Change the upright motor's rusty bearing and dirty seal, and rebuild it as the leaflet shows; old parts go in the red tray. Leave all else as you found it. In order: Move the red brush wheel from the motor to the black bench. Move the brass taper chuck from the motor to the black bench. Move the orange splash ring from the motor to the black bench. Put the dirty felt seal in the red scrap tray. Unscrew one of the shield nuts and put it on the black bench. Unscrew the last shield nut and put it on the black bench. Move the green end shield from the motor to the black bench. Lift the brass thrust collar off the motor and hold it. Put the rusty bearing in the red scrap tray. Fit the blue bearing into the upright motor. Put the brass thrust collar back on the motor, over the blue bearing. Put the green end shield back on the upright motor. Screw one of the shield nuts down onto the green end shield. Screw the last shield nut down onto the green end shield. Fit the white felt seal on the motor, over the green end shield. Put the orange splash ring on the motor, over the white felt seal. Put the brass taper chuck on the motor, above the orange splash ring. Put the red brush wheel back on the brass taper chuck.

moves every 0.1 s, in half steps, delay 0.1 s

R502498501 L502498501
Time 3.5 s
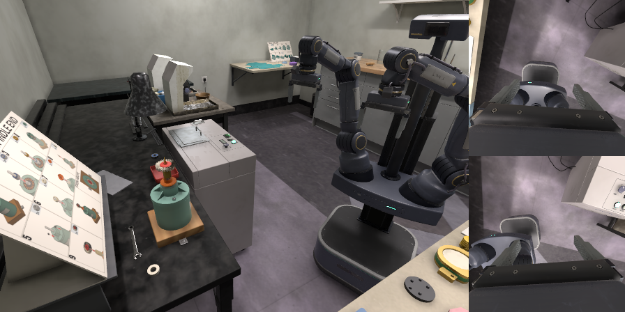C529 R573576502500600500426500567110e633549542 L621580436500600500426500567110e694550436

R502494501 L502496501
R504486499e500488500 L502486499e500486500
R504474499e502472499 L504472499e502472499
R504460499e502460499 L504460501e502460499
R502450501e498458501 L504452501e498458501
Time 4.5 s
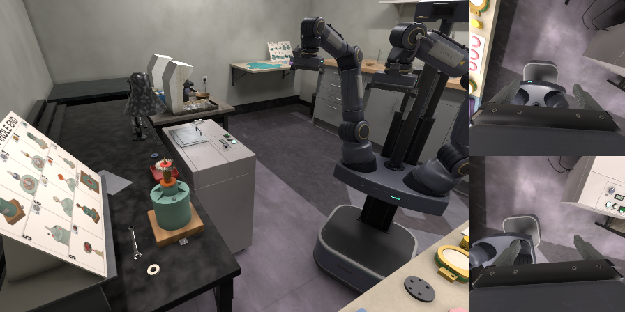C529 R573559502500600500426500567110e632535541 L621563436500600500426500567110e693537436

R502460499e502458499 L504460499e502458499
R502456501e502458499 L502458499e502456499
R504454501e500458500 L502454501e500456500
R504454501e501456502 L502454501e500456500
R504454501e500456500 L504454501e500456500
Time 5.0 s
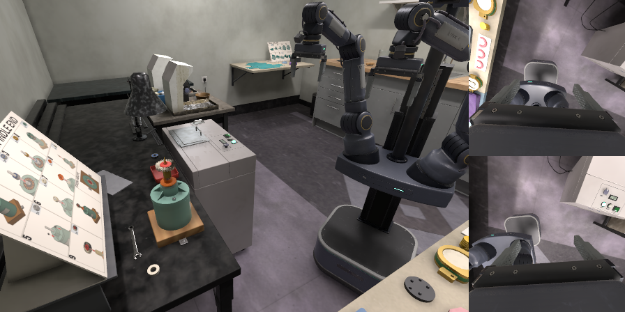C529 R573548502500600500426500567110e632523541 L621552436500600500426500567110e693525436

R502456501e500458500 L504456499e502458499
R502456499e500458500 L504458499e502458499
R502462499e502458501 L502462501e504456499
R504472501e507460502 L502472501e508458498
R504484501e507474502 L504482501e506474498
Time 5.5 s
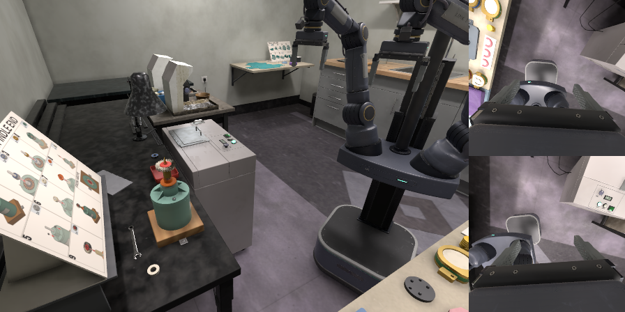C529 R573538502500600500426500567110e632512541 L621541436500600500426500567110e693514436

hold
hold
L502498499
hold
hold
hold
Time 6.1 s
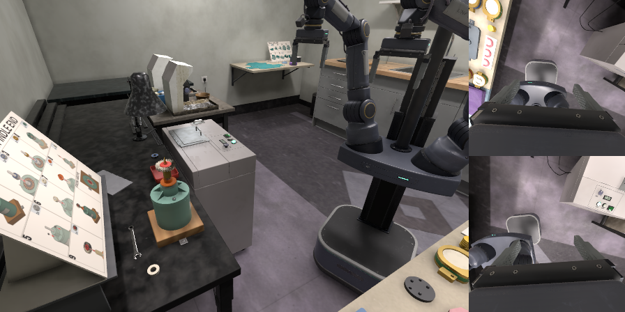C529 R573537502500600500426500567110e633509542 L621540436500600500426500567110e694510436

R498508499502502501500
R490522494508504500500
R481540490512504499500
R473558491516506500500
R467576492521508501500
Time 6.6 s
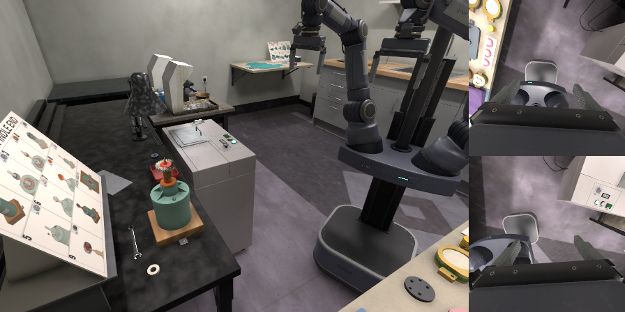C529 R569543501501600507427496569110e630509541 L621540436500600500426500567110e694510436

R463590493523506500500
R462604496523504500500e447512487
R463620499523504502500e438518493
R466636505522502505500e431526504
R474640503516496504500e431534512
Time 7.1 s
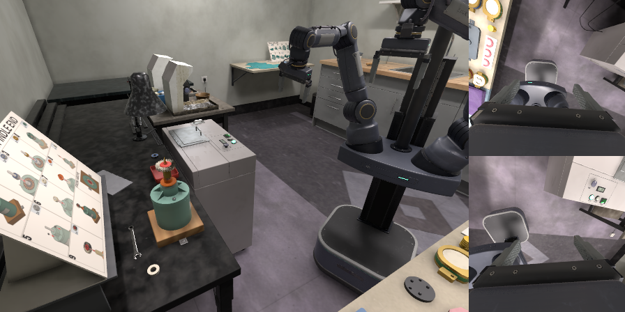C529 R559571499501596528431481570110e618511537 L621540436500600500426500567110e694510436

R484634502508492506500e435538521
R494634502500490508500e438544533
R503626497492490508500e443550544
R514616490484490508500e450556554
R522600482476490510500e460558562
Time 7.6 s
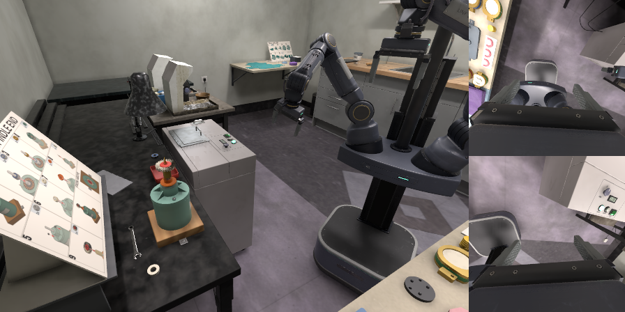C529 R556607499493595529428475564110e600522544 L621540436500600500426500567110e694510436

R529582476470490512500e473560569
R532562471466492513500e486560572
R533542467462496512500e496560571
R532524465462498512500e504556569
R531510467462498512500e510552563
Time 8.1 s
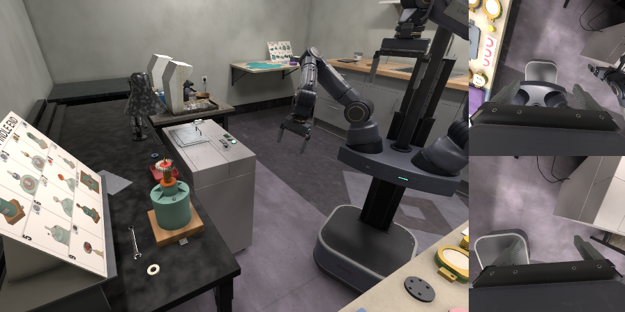C529 R564625491481598496426488566110e594541565 L621540436500600500426500567110e694511436

R527500470466498511500e515546558
R523492476470500510500e519540549
R520488480475500509500e518532539
R514488484479500507500e516524531
R510490489487500505500e509516518
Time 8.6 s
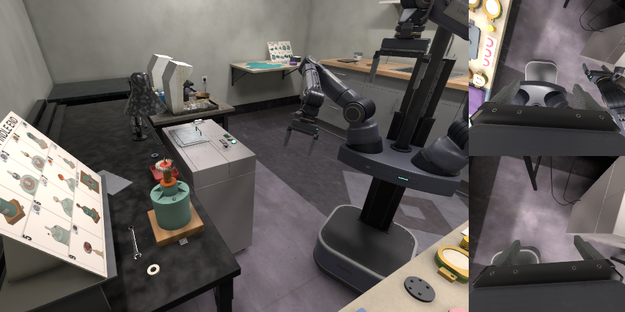C529 R569624485473592472426498567110e598549575 L621540436500600500426500567110e694511436

R507494496494500502500e504508509
R504498499
hold
hold
hold
hold
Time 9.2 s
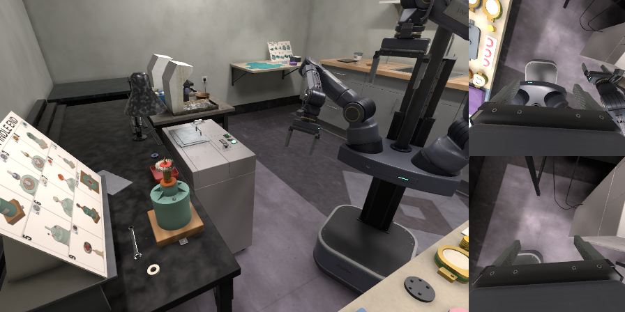C529 R570623485472591469426500567110e599551578 L621540436500600500426500567110e694510436

hold
R504498501
hold
R504496501
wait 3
B504499499
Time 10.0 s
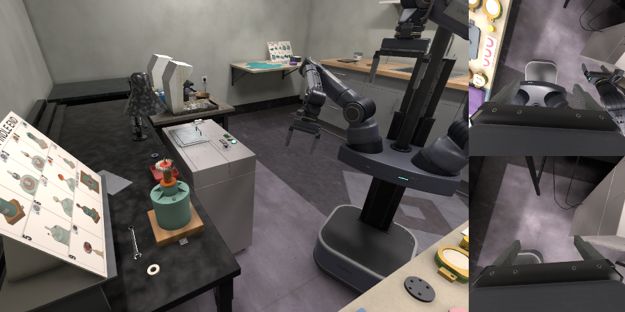C529 R570623485472591469426500567110e599551578 L621540436500600500426500567110e694510436

B510496496
B517493493
B525490491
B532487488
B539484485
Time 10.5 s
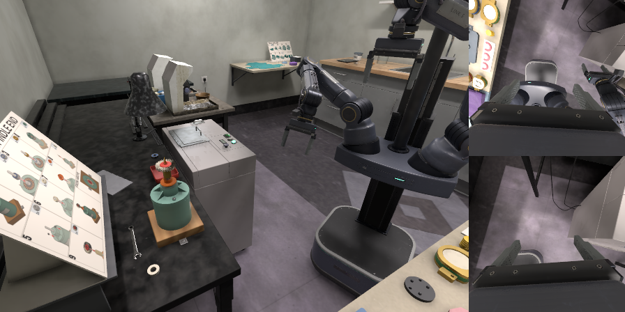C529 R564623484471591469427500568110e594551576 L614540435500600500427500568110e687510433

B544482483
B549480481
B554478479
B559476478
B561475477
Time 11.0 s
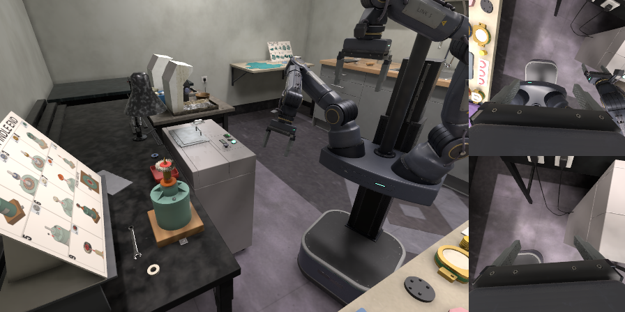C529 R540623481469591471432500573110e576551572 L586540429500600500431500573110e659510422

B564473475
B566473474
B568472474
B569471474
B566472475
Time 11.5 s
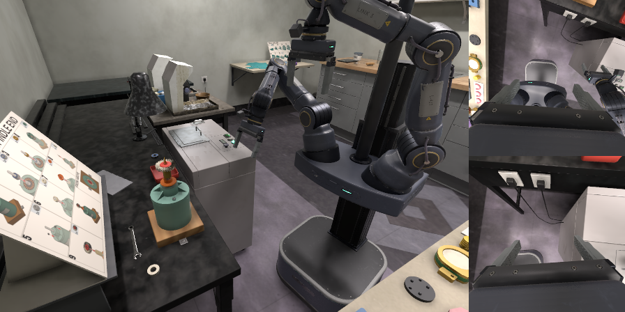C529 R505623480467591474439500579110e549551567 L547540423500600500438500579110e618510411

B565473475
B563474476
B562475476
B558476477
B553478479
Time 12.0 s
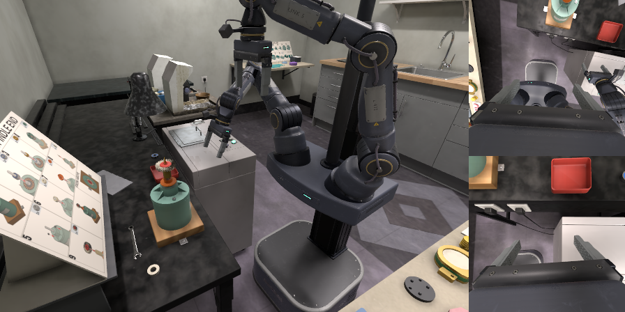C529 R470623482465591477446500584110e523551564 L507540422500600500446500584110e577510403

B547480482
B542483484
B536486486
B529489489
B523491492
